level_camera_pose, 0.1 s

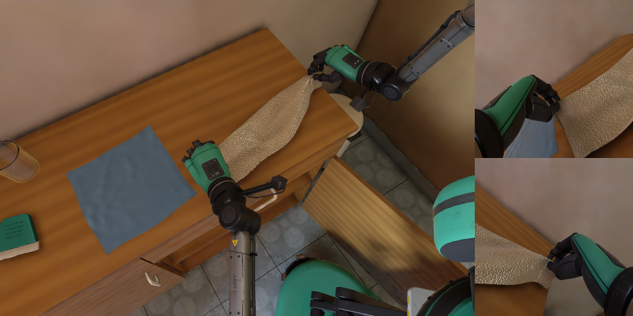R 206 630 555, -35 86 36, -58 -51 64, 0, tips 17 42 123, 23 58 126, 4 55 126, -13 49 122, -28 51 110. L -77 635 309, -26 85 47, 40 53 -75, 0, tips 17 -44 121, 23 -59 126, 4 -59 126, -12 -51 122, -28 -53 109. Camera 1518, -1 90 44, 100 1 0
R551658389465586536442449564000t500500500i500500500m500500500r500500500l500500500 L481659327474585547540553425000t500500500i500500500m500500500r500500500l500500500

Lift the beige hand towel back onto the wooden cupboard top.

R550661391465586536443450565000t502527486i496480492m501490495 L479661330474585547540553425000t501478489i497519492m500511495r500499500
